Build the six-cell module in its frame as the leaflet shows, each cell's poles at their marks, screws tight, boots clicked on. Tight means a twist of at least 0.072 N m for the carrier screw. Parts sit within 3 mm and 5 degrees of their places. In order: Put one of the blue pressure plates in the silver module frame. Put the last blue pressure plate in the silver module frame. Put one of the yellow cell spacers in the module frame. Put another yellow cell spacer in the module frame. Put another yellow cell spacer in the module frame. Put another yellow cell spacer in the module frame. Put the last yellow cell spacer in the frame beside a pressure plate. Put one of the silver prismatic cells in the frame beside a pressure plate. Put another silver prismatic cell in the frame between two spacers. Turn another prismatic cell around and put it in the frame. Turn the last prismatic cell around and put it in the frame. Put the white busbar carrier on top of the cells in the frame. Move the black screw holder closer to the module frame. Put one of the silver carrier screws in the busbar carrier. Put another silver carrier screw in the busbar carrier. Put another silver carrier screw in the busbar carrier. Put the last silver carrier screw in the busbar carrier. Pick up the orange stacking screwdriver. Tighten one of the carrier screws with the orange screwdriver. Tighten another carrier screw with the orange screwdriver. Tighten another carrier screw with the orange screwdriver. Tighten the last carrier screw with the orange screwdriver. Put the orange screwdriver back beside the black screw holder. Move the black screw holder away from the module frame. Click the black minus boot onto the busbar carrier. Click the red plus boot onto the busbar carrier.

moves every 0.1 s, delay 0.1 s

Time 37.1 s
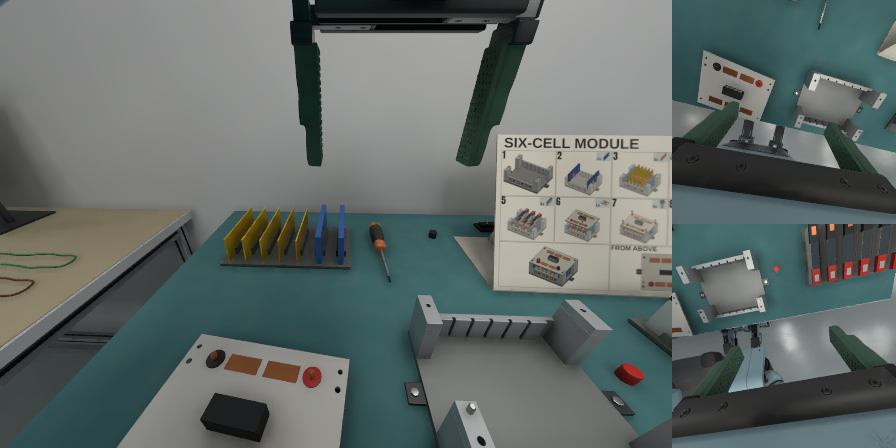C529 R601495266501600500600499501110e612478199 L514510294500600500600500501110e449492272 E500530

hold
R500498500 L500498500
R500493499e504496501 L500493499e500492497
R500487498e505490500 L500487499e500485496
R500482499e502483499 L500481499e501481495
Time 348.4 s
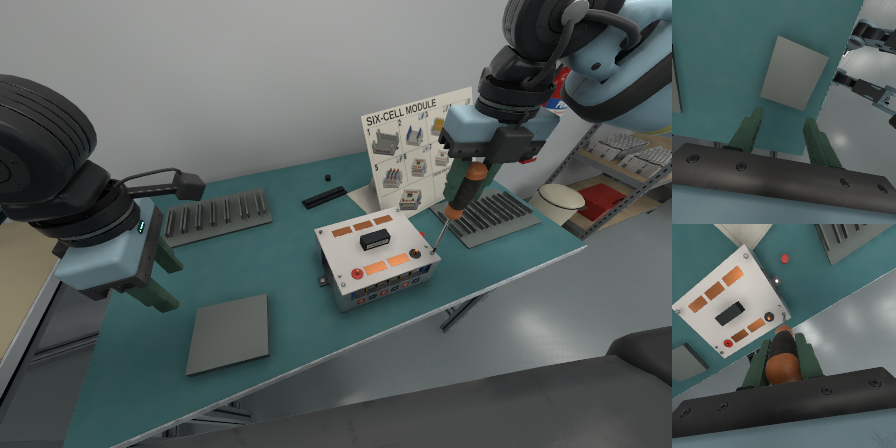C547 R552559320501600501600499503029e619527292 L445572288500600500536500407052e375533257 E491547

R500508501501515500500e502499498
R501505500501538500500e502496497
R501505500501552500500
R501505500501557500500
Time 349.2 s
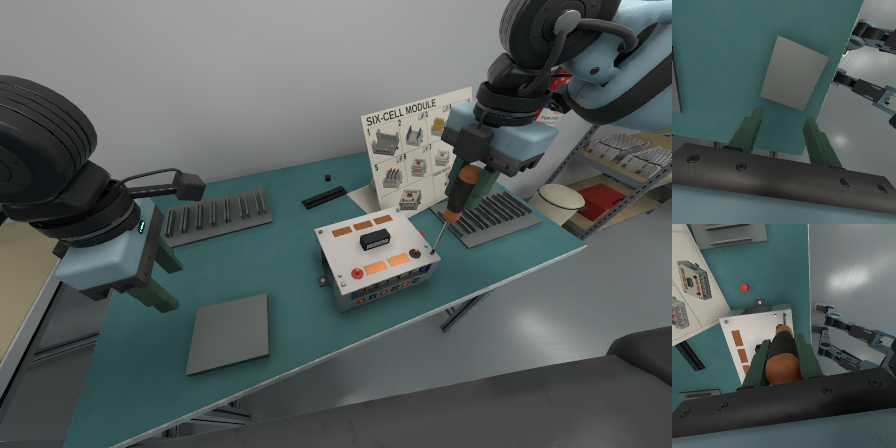C546 R552560320502600500537499407029e620524291 L445572288500600500536500407052e375533257 E491547

R500505500502558500500e501495497
R500505500502558500500
R499505500502558500500
R499505500502558499500
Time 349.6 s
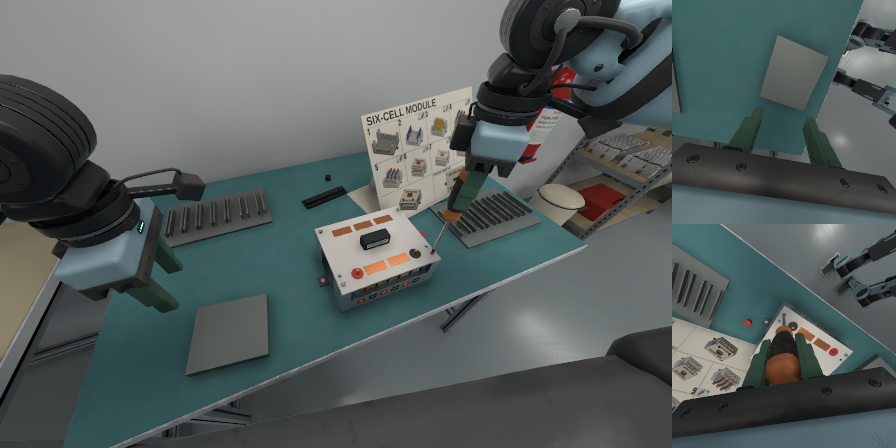C546 R552560319502600499452500412029e620521289 L445572288500600500536500407052e376533257 E491547

R499505501501558499500e501494497
R500505501501557500500e501493496
R500505501502557500500e502495496
R499505501502558499500e501495497
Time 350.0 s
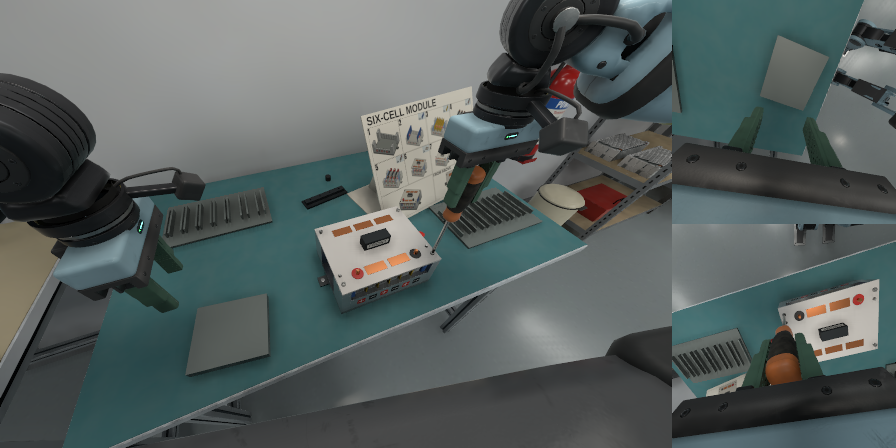C547 R552560319501600498402500479029e620518288 L445572288500600500536500407052e376533257 E491547

R499505502501558499500e500495498
R499505502501558499500e501495497
R500505502501557499500e500494497
R500505501501557499500e500494497
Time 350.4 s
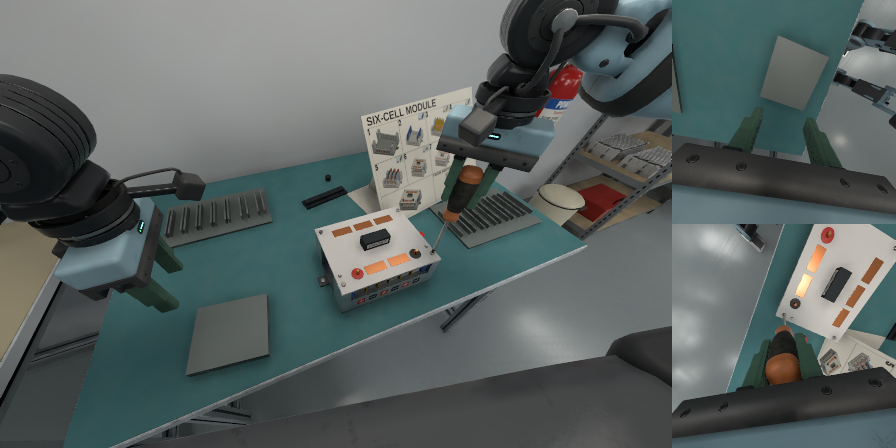C546 R551560319500600498421501561029e620515287 L445572288500600500536500407052e376533257 E491547

R500505502501557499500e500494497
R500505502501557499500e500494497
R500501501501543499500
R500496501500519499500
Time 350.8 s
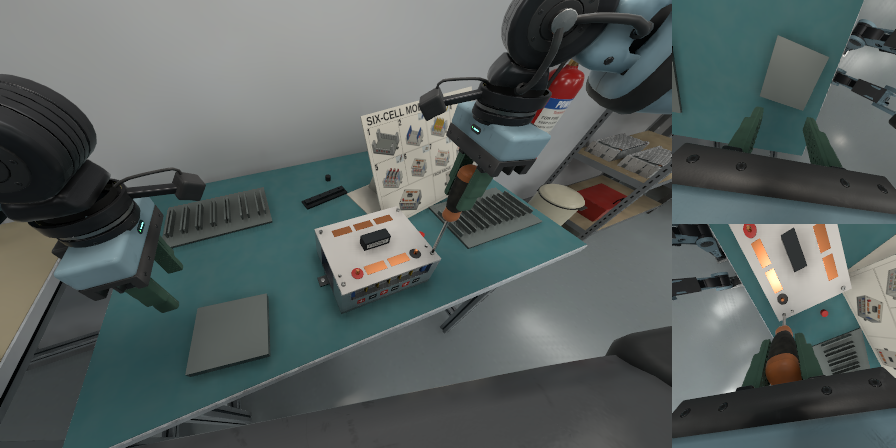C547 R551560320499600499492500600029e620512286 L445572288500600500536500407052e376533257 E491547

R501494500500490500500
R501496499500462500500
R500499498499447500500
R500500499499444500500e499506504
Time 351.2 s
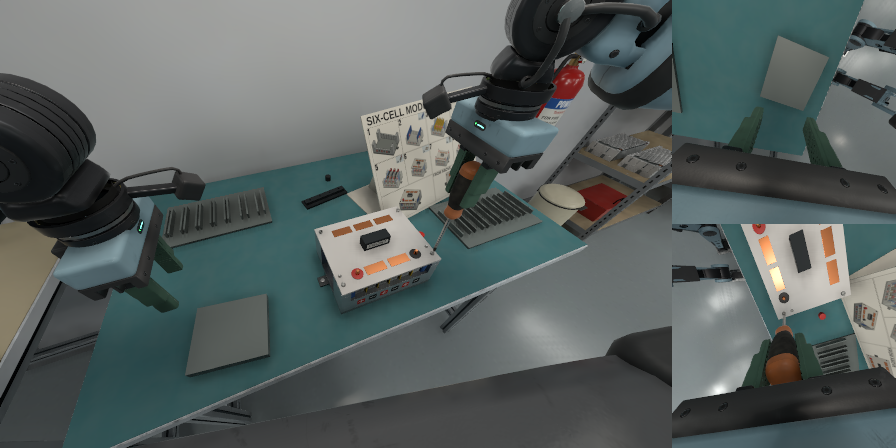C547 R551559319500600499454501589029e620514286 L445572288500600500536500407052e375533257 E491547

R500500500499444501500
R501500499499443501500e501506502
R502500499499443501500
R501499500500443501500
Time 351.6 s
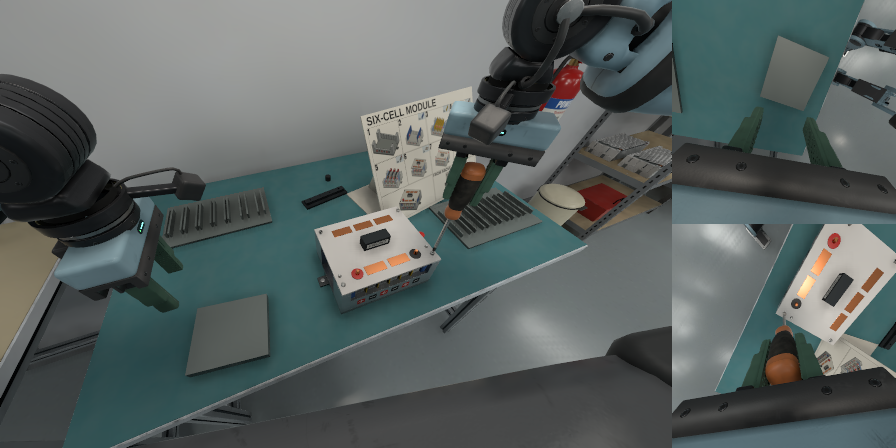C547 R551559319500600498406501533029e620516287 L445572288500600500536500407052e375533257 E491547

R501500500500444500500e500505502
R501500500499444500500
R501500501499444500500
R501500501499443501500e501506502
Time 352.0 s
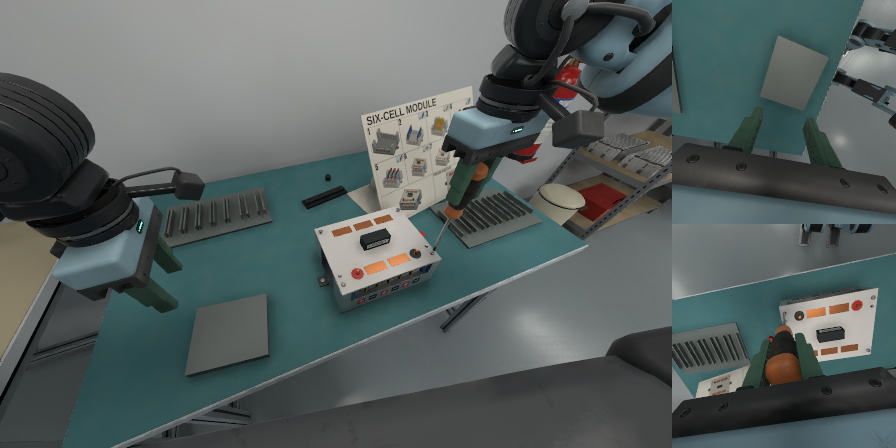C547 R552558319502600499413501450029e620518288 L445572288500600500536500407052e376533257 E491547

R501500501499443501500
R501500501500443500500
R501501501499443500500e500506502
R500500501499443500500
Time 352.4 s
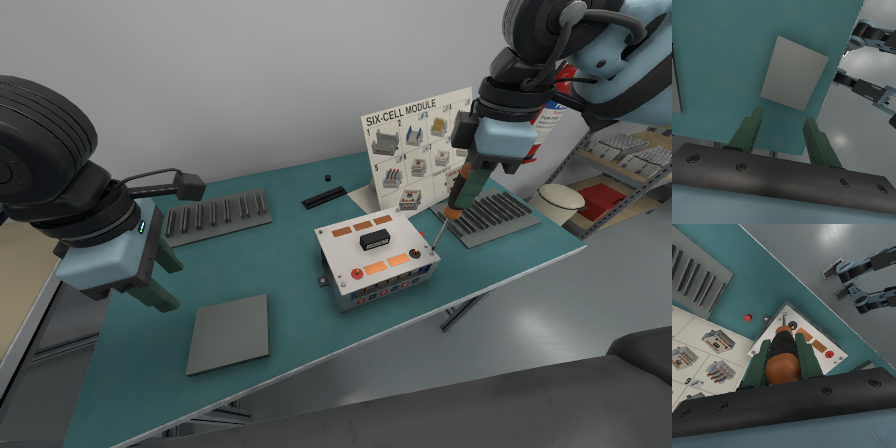C547 R552559320502600500482500402029e620522290 L445573288500600500536500407052e375533257 E491547

R500500501499443500500
R499500501499444501500e499504502
R499500501499444501500
R499500501499443500500
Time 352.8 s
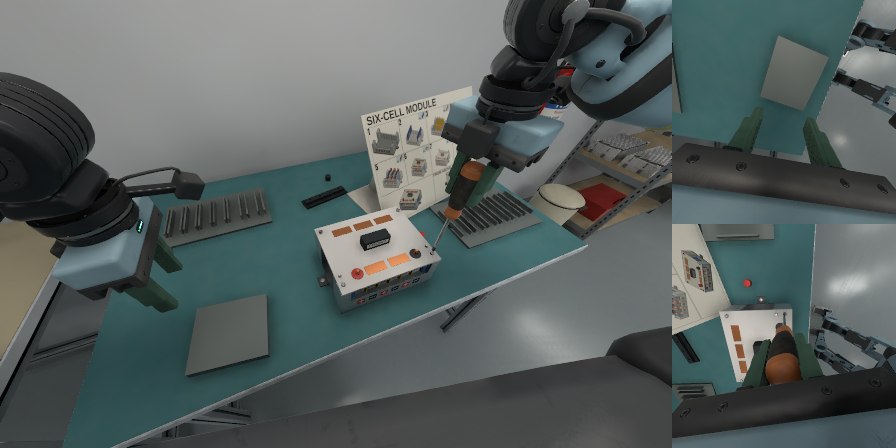C547 R552559320501600501563500423029e620524291 L445572288500600500536500407052e375533257 E491547

R499500501499443500500e498505503
R499500501499443500500
R499500500500459500500
R500500500500482500500
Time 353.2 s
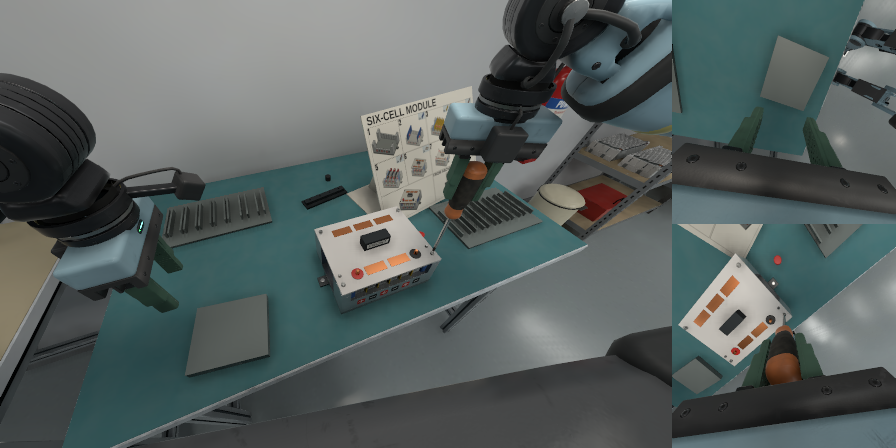C547 R552559320501600501600499495029e619526292 L445572288500600500536500407052e375533257 E491547

hold
hold
R500501500500500500500
R499505499
R500509499500504500500
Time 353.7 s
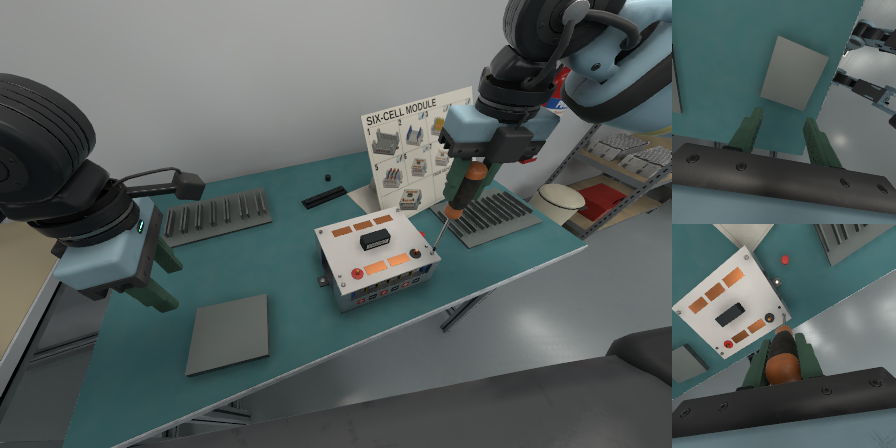C547 R552559320501600501600499503029e619527292 L445572288500600500536500407052e375533257 E491547

R501507500500524500500e502500498
R501505500500545500500e501494497
R501505500501555500500
R501505499501557500500
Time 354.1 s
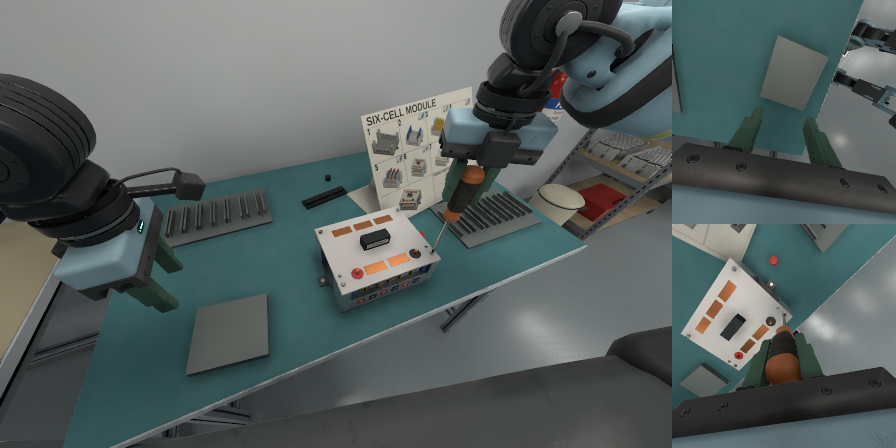C546 R552560320501600501595499469029e620526291 L445572288500600500536500407052e375533257 E491547

R501505499501557500500
R501505500501558500500e502495497
R500505500501558500500e502495497
R500505500501558500500e500495498
